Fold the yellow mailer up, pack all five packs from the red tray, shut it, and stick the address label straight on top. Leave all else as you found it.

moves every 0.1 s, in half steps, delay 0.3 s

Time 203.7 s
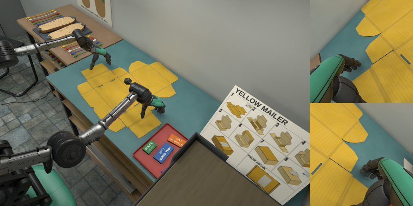C550 R514694401495599488576512564076t515501625i521592626m504592625r488593622l472594607e445647325 L440694482491599492425488435096t515512623i521394624m504394625r487393622l472396602e357638421

R502514501 L501514498
R502526501 L501524498
R502530501 L501530498
R502526501 L503526499
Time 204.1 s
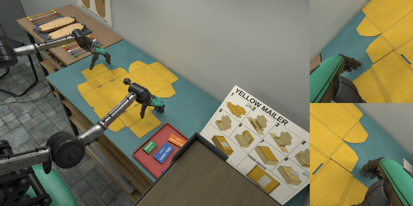C550 R513694401495599489576511565076t515501625i521592626m504592625r488593622l472594607e445648324 L440694482492599493425489435096t515512623i521394624m504394625r487393622l472396602e356639421

R502516501 L502516501
Ri500501500 L500508500
Ri500502500
hold
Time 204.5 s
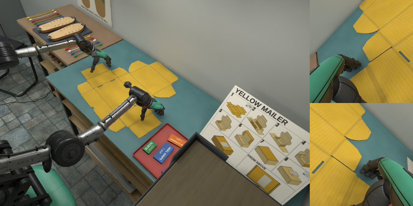C550 R514699402495599489576511565076t515501625i521592626m504592625r488593622l472594607e445647326 L440699481491599493425489435096t515512623i521394624m504394625r487393622l472396602e359638419

R497508498 L497506498m500498500
R483506496i501503499 L484506495
R470502495498498503500 L470506488496498502500m500498500
R463502488498496503500 L457506478
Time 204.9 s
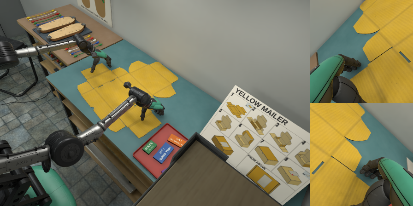C550 R514700402496599490576510565076t515501625i520591626m504592625r488593622l472594607e444647326 L440699482492600494425490435096t515512623i521394624m504395625r487393622l472396602e359638419

R461500480499496502500i501499500 L451508466498496503500e421556520
R461500472499496502500 L447508461498496503500m500504501e421548516
R462500471499496502500 L446508458496496502500m500504502e428538509
R463500472499494502500i500498501 L448506459496494502500m500506502
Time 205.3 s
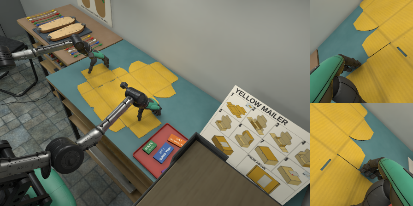C550 R510700401496599489575510565078t515501625i521594625m504593625r488593622l472594607e444654321 L437699480492599493425490435096t515512623i521394624m504390624r487393622l472396602e349647422

R463500476i500497501 L447506461i500502501
R466504478499496502500 L447506464495496504500m500506502
R466506478499496502500 L449506468495496504500m500507501
R466506476498496503500i500497501 L451506466497494505500
